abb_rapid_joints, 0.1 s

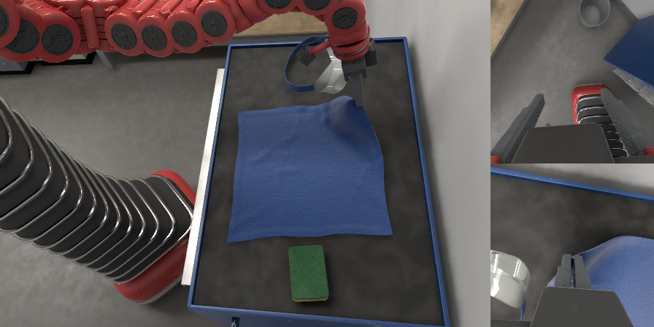R joints -7 23 31 10 17 -35 -1, 594 -537 84, 12 -20 -97, -67 -74 7, 3. L joints 50 36 -31 4 18 -39 20, 654 168 211, 0 0 -100, 0 -100 0, 80. Torso joints 790. Camera 173 -816 719, 20 45 -87, 76 -63 -15
T_ROB_R: MoveAbsJ [-7.4,23.0,30.5,9.8,16.8,-34.7,-1.5], vmax, fine, tool0;
T_ROB_R: g_MoveTo 3.4;
T_ROB_L: MoveAbsJ [49.7,36.3,-31.2,4.5,18.4,-38.6,19.6], vmax, fine, tool0;
T_ROB_L: g_MoveTo 80.0;
Set_torso [789.6];

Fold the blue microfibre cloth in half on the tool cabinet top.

T_ROB_R: MoveAbsJ [-12.7,26.1,31.6,9.1,2.9,-38.8,-5.5], vmax, fine, tool0;
T_ROB_R: g_MoveTo 0.0;
